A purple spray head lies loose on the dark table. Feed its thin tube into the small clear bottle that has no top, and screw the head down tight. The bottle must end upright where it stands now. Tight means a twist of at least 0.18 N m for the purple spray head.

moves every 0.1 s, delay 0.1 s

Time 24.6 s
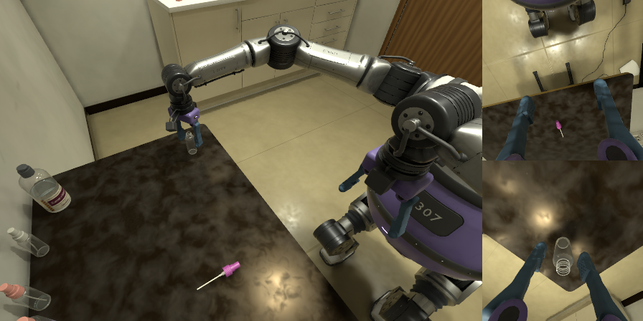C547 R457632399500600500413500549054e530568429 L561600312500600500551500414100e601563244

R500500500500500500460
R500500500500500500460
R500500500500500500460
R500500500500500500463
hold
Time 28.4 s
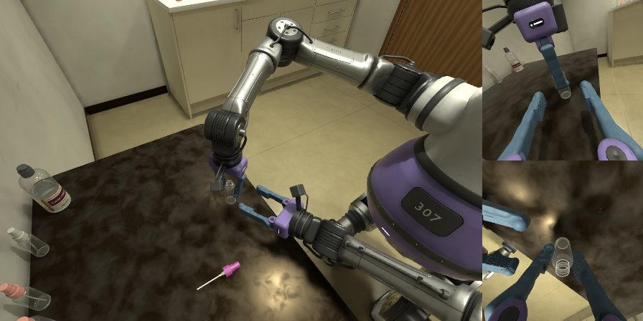C547 R492632348500600500413500549029e528560417 L504629339420516558559502581060e594583253

L497502502503496500500
hold
L500500500
hold
R500500500500500500520 L500500501
hold
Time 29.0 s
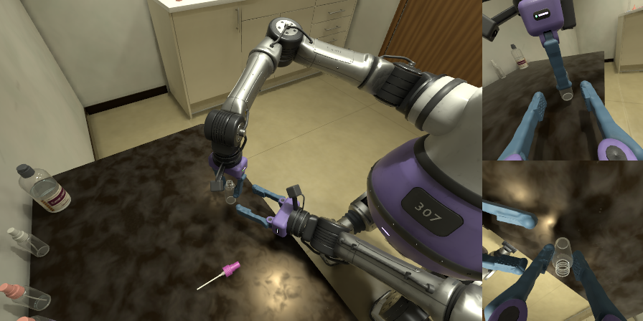C547 R492632348500600500413500549031e528560417 L503630340418514556556500583060e594584255

L500500500
hold
R500497500
R500489500
R500480498500501500500 L498501502
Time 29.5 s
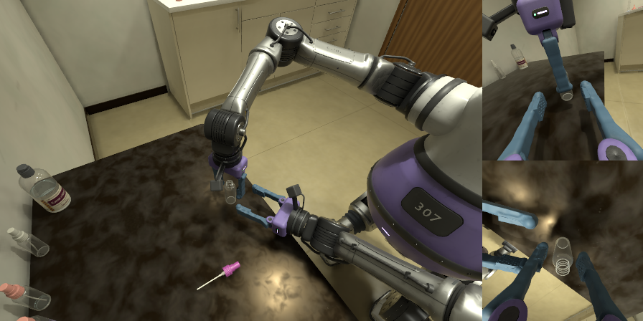C547 R492630348500600500413500549049e528560417 L503630340418514556556500583060e594584255

R500471493498503502500 L493503505
R501471483496505504492 L488506510
R501480470494509507500 L483509514e498522516
R502492458491512509500 L479509515
R502503452489515511500e497493480 L479507515
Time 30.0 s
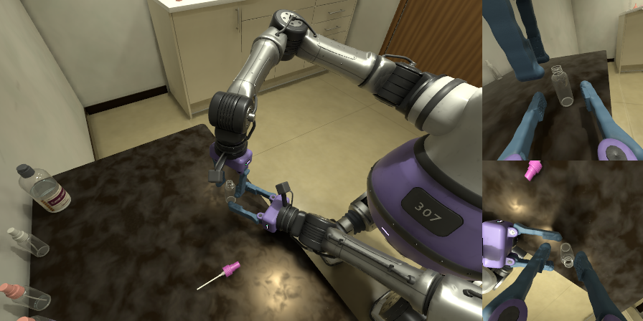C547 R493619335490599491420497561041e529555414 L495633345418514556556500583060e592593262

R502511450489516512500 L483504514e500521521
R502516449488516513500 L487502510e502520515
R502520451488515512500 L491502505500500500460e501513511
R502522456489513511500 L496501502500500500460e500505505
R502521463491511509500 L500500501500500500460
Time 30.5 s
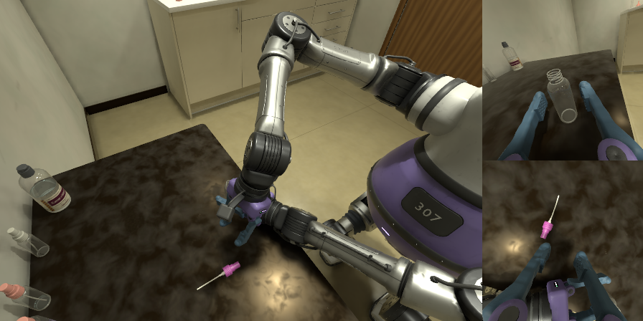C547 R495627308465591477442498581041e527554397 L489635349418514556557500582036e592601270

R501516474494508506500 L500500500500500500464
R500509485496505504500 L500500500
R500504494
hold
hold
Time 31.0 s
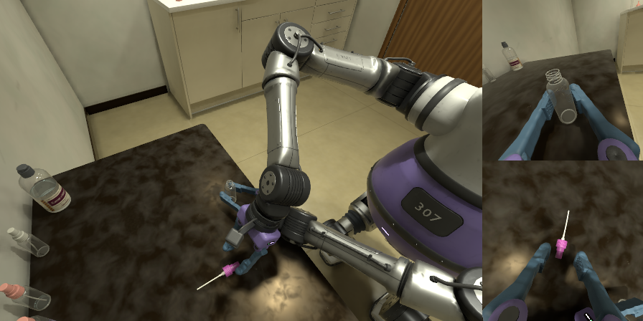C547 R496632301457587474449500586041e527556389 L489635350418514556557500582024e592601270

hold
R500500500
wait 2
R497507497500501500500
R493514494
R490518494500501500500
R490518495
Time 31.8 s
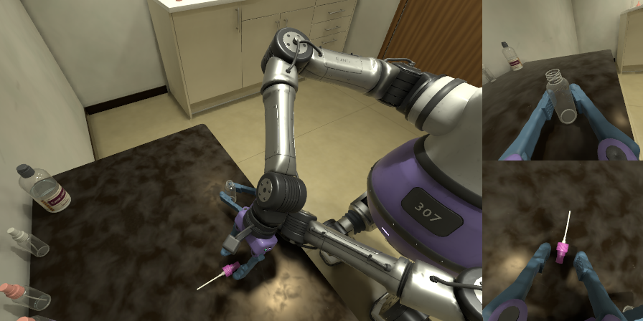C547 R493637299457587475450500587041e526559386 L489635350418514556557500582024e592601270

R493514496
R496510497
R497504499
R499501500
R500500500
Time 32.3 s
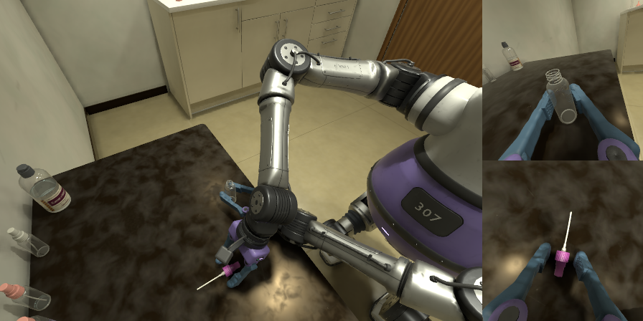C547 R491641297457587475450500587041e526562384 L489635350418514556557500582024e592601270

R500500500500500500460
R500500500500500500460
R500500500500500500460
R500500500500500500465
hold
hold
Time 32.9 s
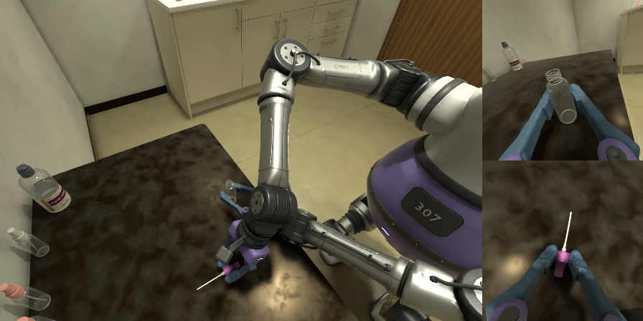C547 R491641297457587475450500587021e526562384 L489635350418514556557500582024e592601270

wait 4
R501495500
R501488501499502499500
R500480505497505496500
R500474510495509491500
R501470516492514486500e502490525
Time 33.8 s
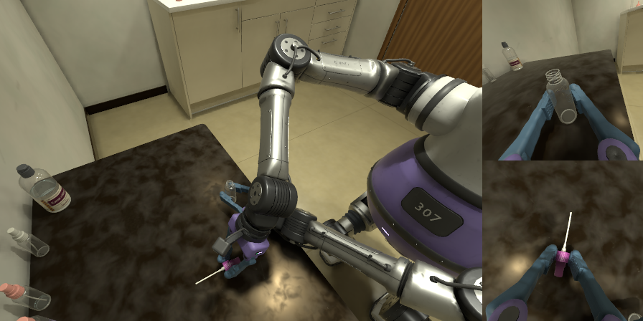C547 R491633300461589475457507590021e526559388 L489635350418514556557500582024e592601270

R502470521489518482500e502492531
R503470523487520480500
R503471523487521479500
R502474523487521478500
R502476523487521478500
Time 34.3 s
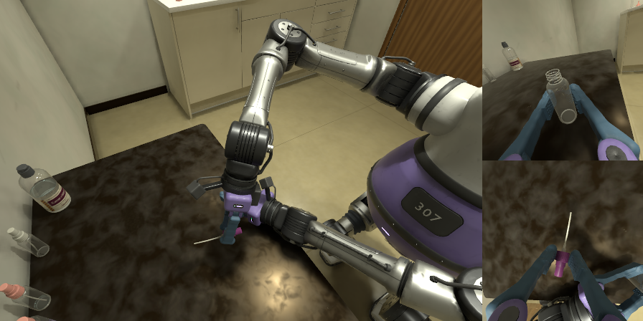C547 R492617312485592464501536593022e527558407 L489635350418514556557500582024e592601270

R502478523487521479500
R502479523487521479500
R501481523487521479500
R501484523487521479500
R502487523487521479500
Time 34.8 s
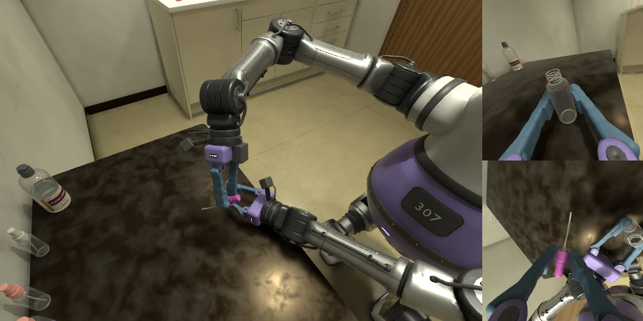C547 R492606325503584445554545572021e530562425 L489635350418514556557500582024e592601270

R501489523487521479500
R501491523487521479500
R501493522487520480500
R501494522487520480500
R500496523487521479500
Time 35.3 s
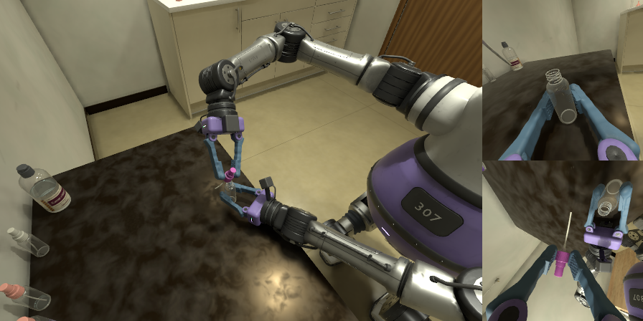C547 R493601337507566425590527533021e537570442 L489635350418514556557500582024e592601270

R500498523487520480500
R500498520489518482500
R500499515492514486500
R500500510494509491500
R500500505497504496500
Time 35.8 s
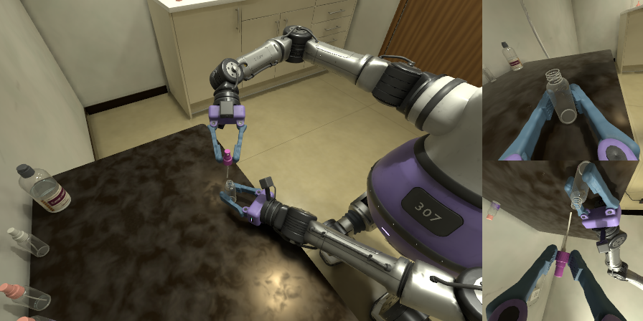C547 R492600346501551414600502502021e545575452 L489635350418514556557500582024e592601270

hold
hold
hold
R500503498
R501507496
R501512496
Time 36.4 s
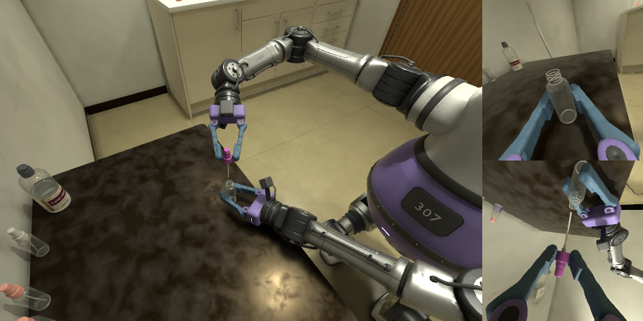C547 R492601347500550413600500500021e546576454 L489635350418514556557500582024e592601270

R501516498
R500519500
R499519502e500501500
R499520503
R499520502
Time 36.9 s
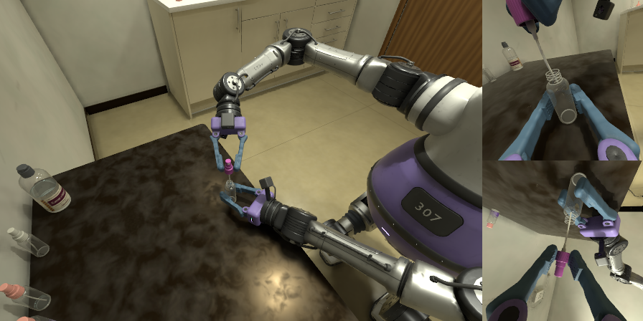C547 R492610346501550413600500501021e545577453 L489635350418514556557500582024e592601270

R499520502
R499517501
R500513501
R500508500
R500504500
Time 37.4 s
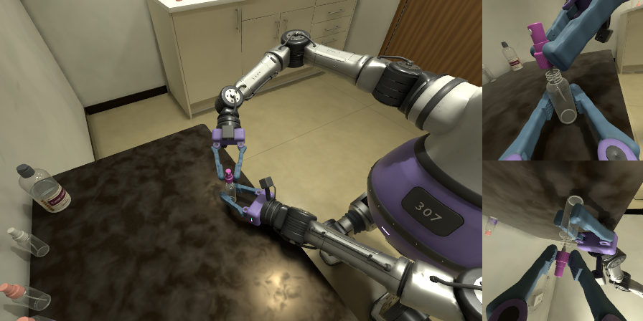C547 R492620347501550413600500501021e545579453 L489635350418514556557500582024e592601270

hold
hold
hold
R501501500
R501502500
R501504501
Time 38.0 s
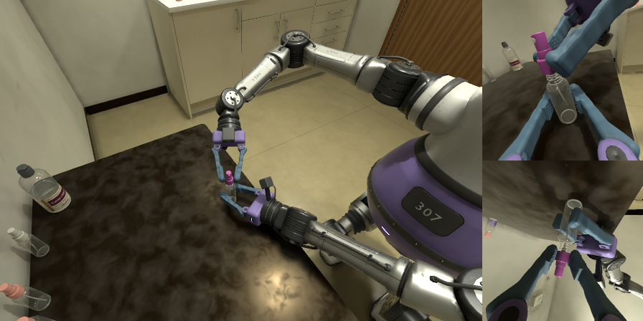C547 R492621347500550413600500500021e545579453 L489635350418514556557500582024e592601270

R500506501
R500506500
R500504499
R500502500
hold
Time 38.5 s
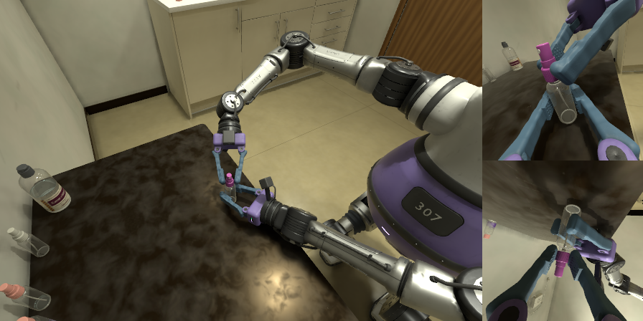C547 R492623347501550413600500501021e545579453 L489635350418514556557500582024e592601270

hold
hold
R500500500500500500521
hold
hold
hold
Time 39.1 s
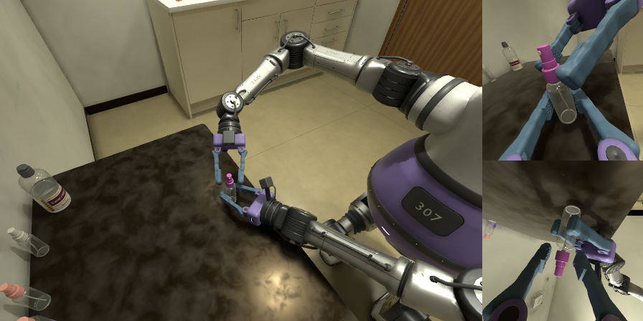C547 R492623347501550413600500500042e545579453 L489635350418514556557500582024e592601270

R500500500503497500500
R501500500510493501500
R502500499517485502500
R502501500522477503500e475482469
R502502501523471505500
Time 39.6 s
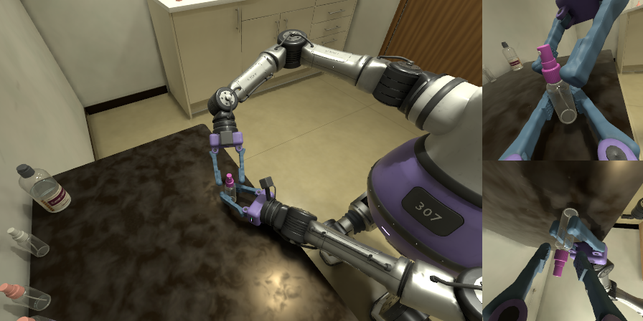C547 R493624347516568429597501523042e538575445 L489635350418514556557500583024e592601270

R502501501522467507500
R502500501519464509500
R501500501515463510500e482483459
R500501501512463511500
R500501501510462512500
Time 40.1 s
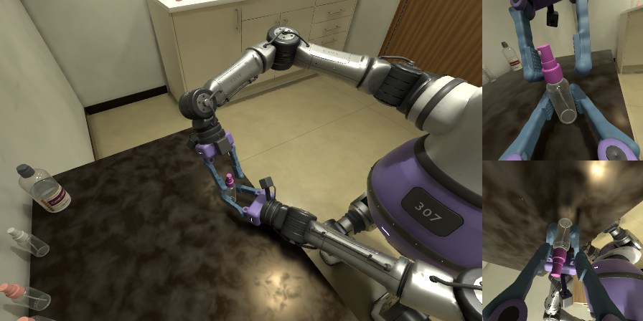C547 R493624348533589468567501574042e529568426 L489635350418514556557500582024e592601270

R500501501508461512500
R499500501506462512500
R499500500503462512500
R499501500501461511500
R499501500500460510500
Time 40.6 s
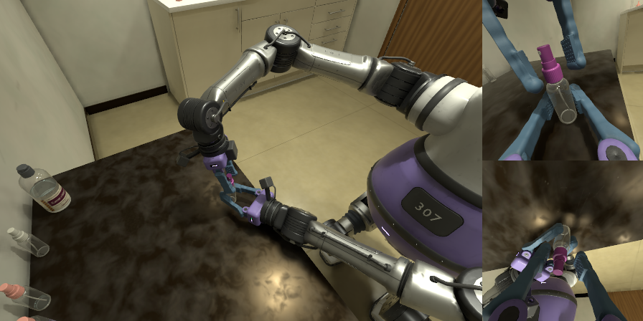C547 R493624348522597499500501600042e526563415 L489635350418514556557500582024e592601270

R499501499498460509500
R499501499497461508500e502496504
R499501499496461507500
R499500499496460505500
R499501499496460503500
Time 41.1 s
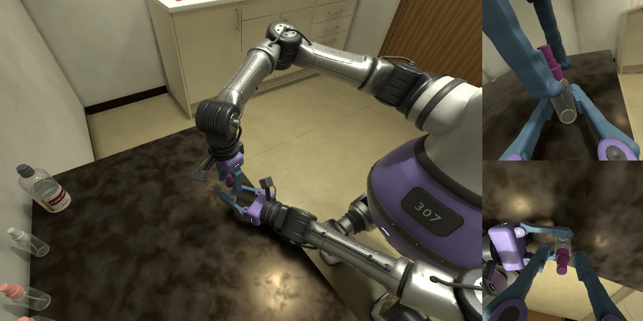C547 R492624348505600504431500572042e527562416 L489635350418514556557500582024e592601270

R499501498497465503500
R500500499498473502500
R500500500498483501500
R500500500499493500500
hold
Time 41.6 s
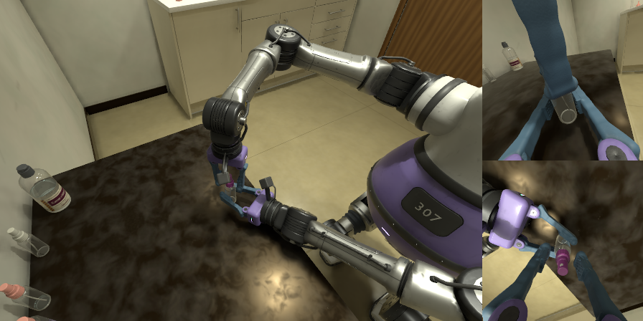C547 R492625348500600500404500529042e527564419 L489635350418514556557500582024e592601270

hold
hold
R500500500500500500460
R500500500500500500460
R500500500500500500460
R500500500500500500464
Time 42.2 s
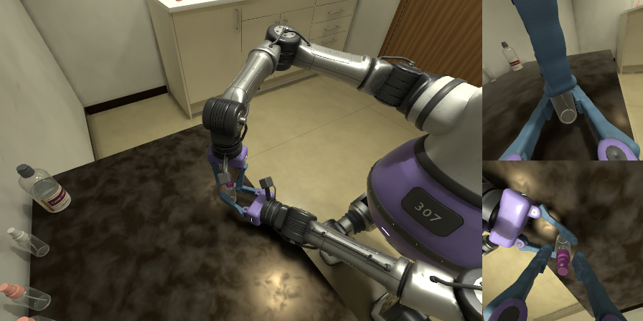C547 R492625347500600500404500529021e527564419 L489635350418514556557500582024e592601270

hold
hold
R500500500500508500500
R500500500500521500500
R500500500500534500500e501495499
R500500500500545500500
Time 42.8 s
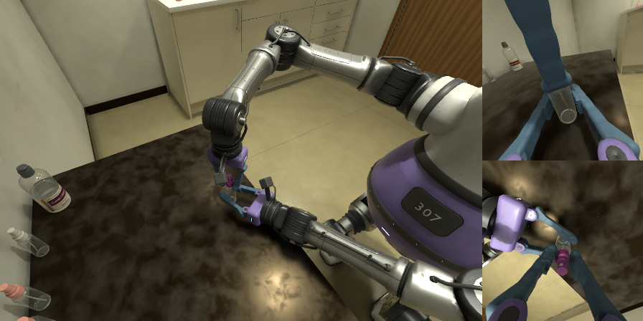C547 R492625347500600500413500549021e528564419 L489635350418514556557500582024e592601270

R500500500500552500500
R500500500500554500500
R500500500500554500500e501494499
R500500500500554500500
R500500500500554500500
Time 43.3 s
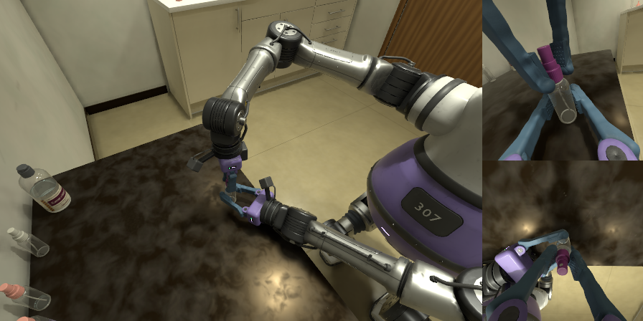C547 R492625347500600500492500600021e528561419 L489635350418514556557500582024e592601270

R500501500500555500500
R500501500500555500500e501494498
R500500500500554499500
R500500501500554499500
R500501501500554499500
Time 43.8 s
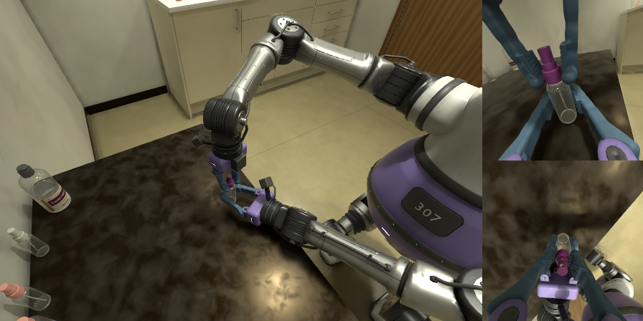C547 R492625347500600499582501558021e529559418 L489635350418514556557499582024e592601270

R500500500501549499500e501493497
R500500500501541499500
R500500500500527500514
R500500500500512500511
hold
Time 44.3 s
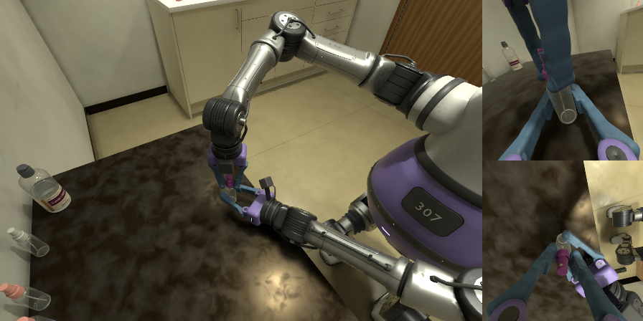C547 R492625347499600499599501489022e529557418 L489635350418514556557500582024e592601270

R500500500
R500500500500492499500
R500500500500478500500
R500500500500464500500
R500500500500452500500
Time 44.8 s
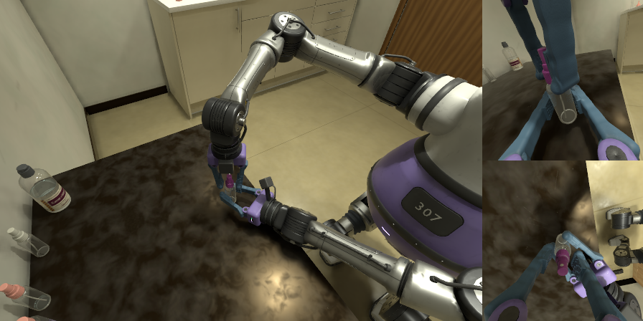C547 R492625347500600500599500511032e529558418 L489635349418514556557500582024e592601270

R500500500500446500500e500503501
R500500500500444500500
R500500500500443500500
R500500500500443500500
R500500500500444500500
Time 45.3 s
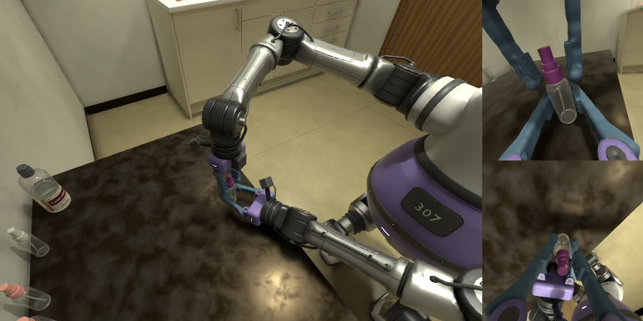C547 R492625347500600500542500591032e528561418 L489635350418514556557500582024e592601270

R500500500500444500500e500501501
R500500500500443500500
R500499500500443500500
R500501501500444500500
R500501500500443500500
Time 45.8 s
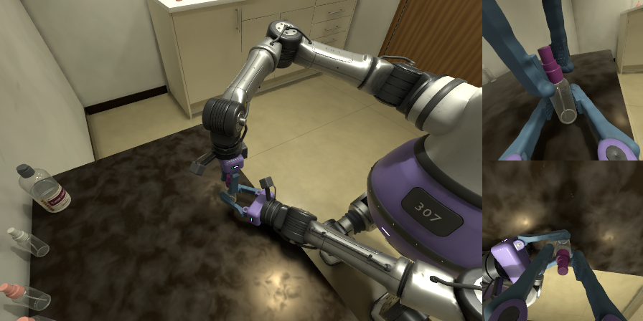C547 R492625347500600500440500580032e528563419 L489635350418514556557500582024e592601270

R500500499500443500500e500502501
R500499500500443500500
R500499500500443500500
R500500500500444500500
R500501500500444500500e500501500
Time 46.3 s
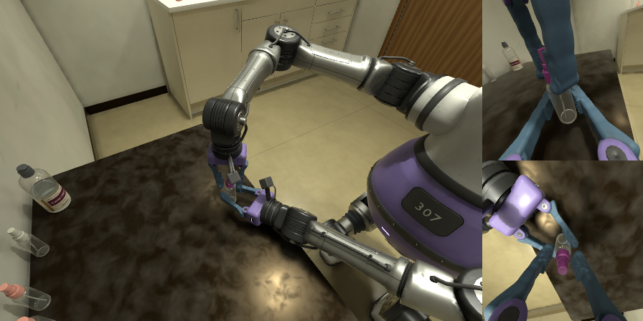C547 R492625347500600500401500484032e527566419 L489635350418514556557500582024e592601270

R500500500500443500500
R500500500500443500500
R500500500500444500500
R500500500501444500500
R500500500501443500500e500500500
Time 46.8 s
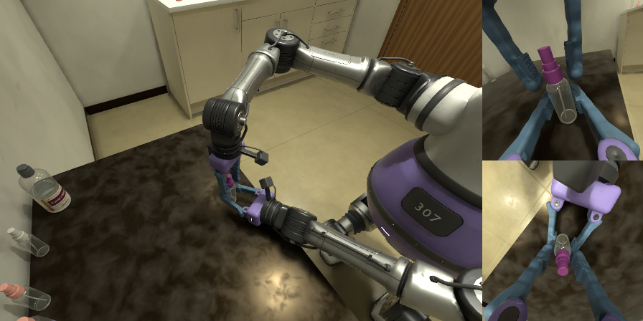C547 R492625347500600500466500406032e527567419 L489635350418514556557500582024e592601270

R500500500500443500500
R500500500500444500500
R500500500500449500500
R500500500500458500500
R500500500500471500500
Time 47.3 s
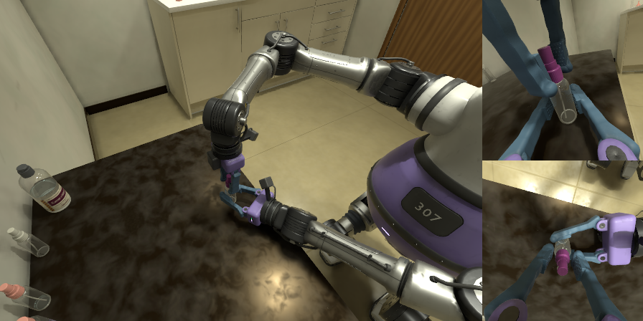C547 R492625347500600500562500422032e527569420 L489635350418514556557500582024e592601270

R500500500500487500500
hold
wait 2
R500501500500500500468
hold
hold
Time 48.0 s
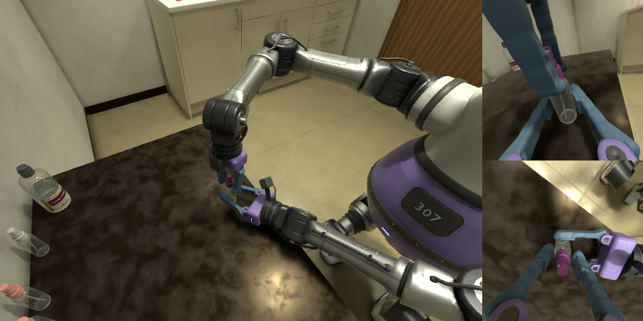C547 R492625347500600500576500435031e527569420 L489635350418514556557500582024e592601270

hold
hold
hold
R500500500500502500500e501497501
R500500500500514500500e501497501
R500500500500527500500
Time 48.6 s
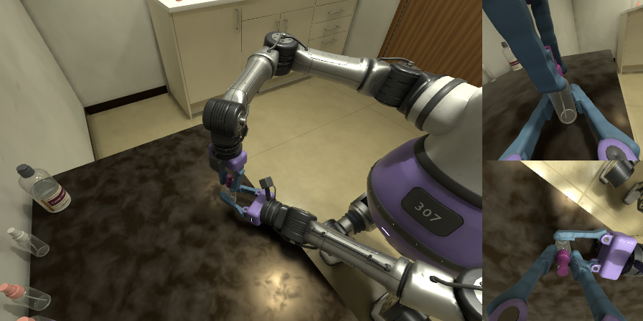C547 R492625347500600500570500428021e527568420 L489635350418514556557500582024e592601270

R500500500500540500500
R500500500500549500500e500495498
R500500500500553500500
R500500500500553500500
R500500501500554500500
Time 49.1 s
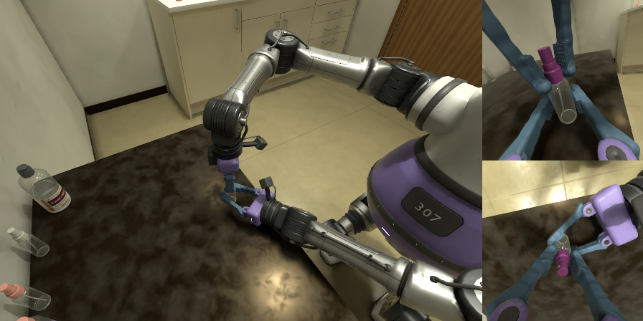C547 R492625347499600500487500401021e527567419 L489635350418514556557500582024e592601270

R500500500500554500500
R500500500500553500500e501495500
R500500500500553500500
R500500500500554500500
R500500500500554500500
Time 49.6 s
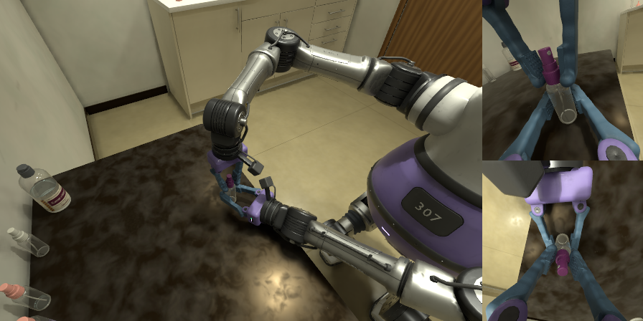C547 R492625347499600501409500459021e527566419 L489635350418514556557500582024e592601270

R500500500499554500500e501495500
R500500500499553500500
R500500500500553500500
R500500500500554500500
R500500500500554500500e501495499
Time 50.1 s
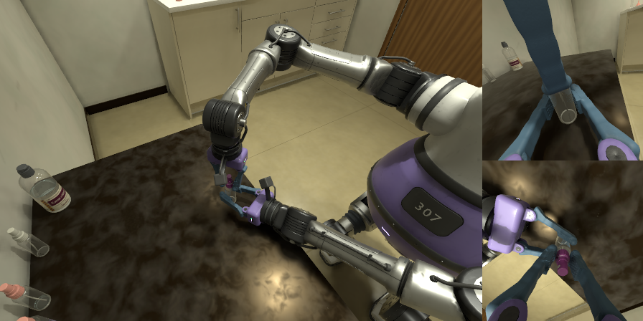C547 R492625347500600500417500556021e527564419 L489635350418514556557500582024e592601270

R500500500499554500500
R500500500499554500500
R500500501500553500500
R500500500500553500500e501494499
R500500500500554500500
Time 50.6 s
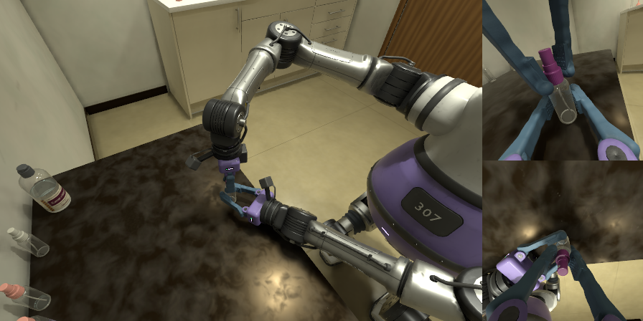C547 R492626347500600500494500600021e528563419 L489635350418514556557500582024e592601270

R500499500500554500500
R500500500499553500500
R500500500499553500500e502494500
R500500500500552500500
R500500500500546500500
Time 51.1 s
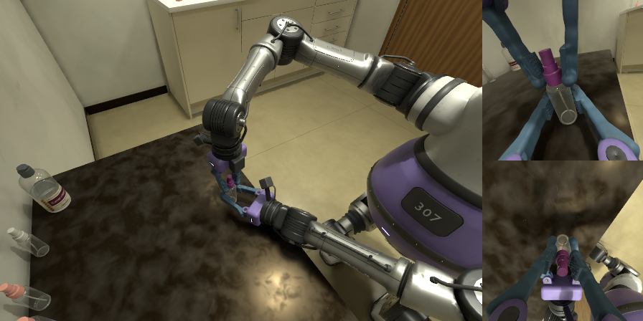C547 R492626347500600500586500550021e528559418 L489635349419514557557500582023e592602270

R500500500500535500500
R499500500500520500500
hold
hold
hold
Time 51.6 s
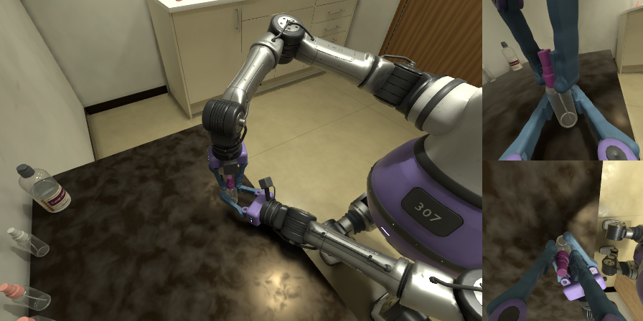C547 R493626347501600499598499520020e529559418 L489635349419514556557500582022e592602270

R498500501500510501500
R498500501501520501500
R498500501501524501500
R498500501500522501500
R498500501500514501500
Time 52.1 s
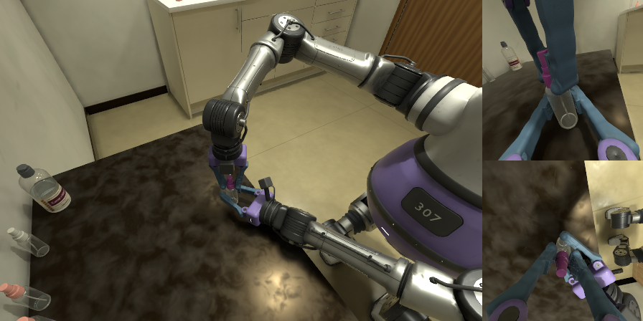C547 R493626347501600500599499489021e529558418 L488635349419515557557499582021e592602270

hold
hold
R498500500500501501515
R498500500500501501511
hold
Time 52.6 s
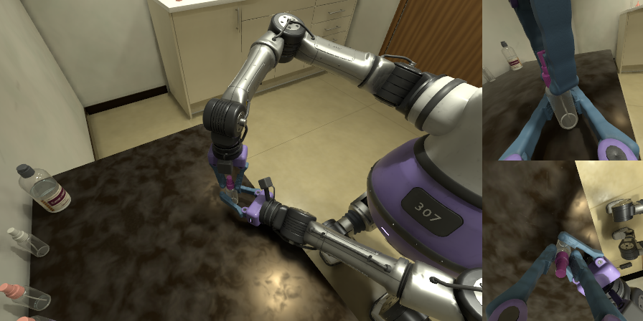C547 R492625348500600500599500484035e529558418 L489635349418514556557500582021e592601270

hold
R500501500500497500500e500497498
R500500500500485500500
R500499500500471500500
R500500500500457500500
